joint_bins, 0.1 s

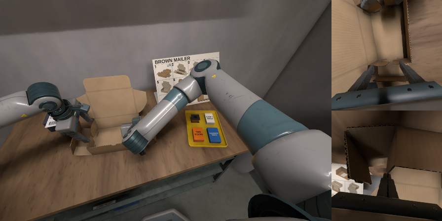R joints 86 7 -119 119 23 -101 126, 608 11 923, 84 -6 -53, 7 100 0, 2. L joints 78 52 -81 122 -109 86 -25, 570 247 955, 24 -3 -97, -97 7 -24, 93. Torso joints 735. Base. Head -14 46. Camera 132 -18 1461, 67 -17 -72, -24 -97 0

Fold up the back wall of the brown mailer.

128 128 128 128 128 128 128 0 128 125 128 121 135 130 124 186 128 128 128 128 128 128
